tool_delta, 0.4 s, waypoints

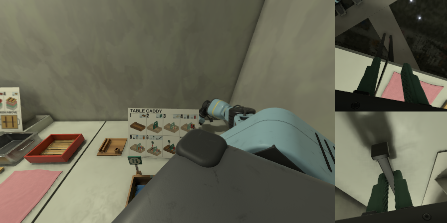R 185 577 674, -50 87 0, 0 0 -100, 11. L -509 345 -82, 0 100 0, -99 0 -12, 33. Base. Head -50 33. Camera 612, 0 55 84, 100 0 0

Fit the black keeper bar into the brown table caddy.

R427502358501500501489 L500500500500500500500 B500500500 E500500
